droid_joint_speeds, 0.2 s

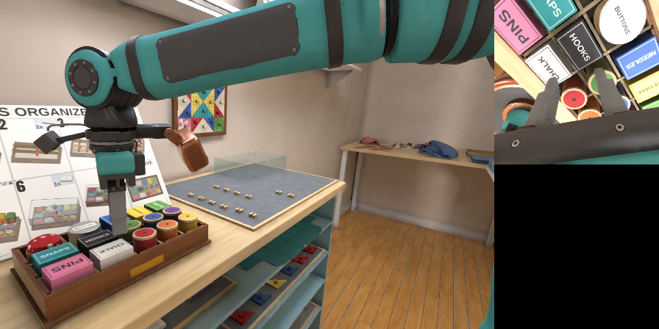R joints -2 2 99 0 78 135, 680 26 939, 0 0 -100, 74 -67 0, 44. Camera 365 355 1136, 27 -94 -22, -96 -28 4

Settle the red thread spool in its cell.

[0.04, -0.08, 0.10, 0.00, -0.02, 0.56, 0.60]
